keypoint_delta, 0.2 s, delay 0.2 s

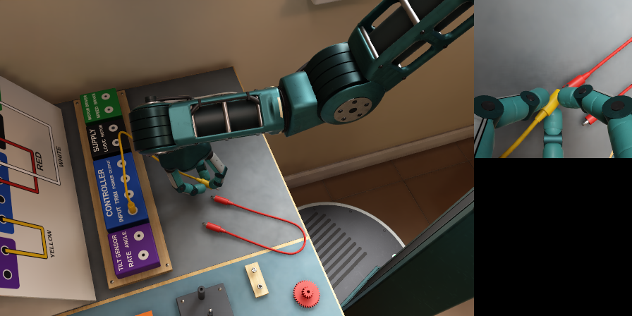R -14 719 384, 34 93 -11, 18 -18 -97, 10, tips 0 -13 152, 12 7 152, -11 6 152. Base. Camera 757, 5 85 52, 100 -6 0

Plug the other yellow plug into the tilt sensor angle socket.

R500497500502498490498502510t500514493i487492492m517489490 B500500500
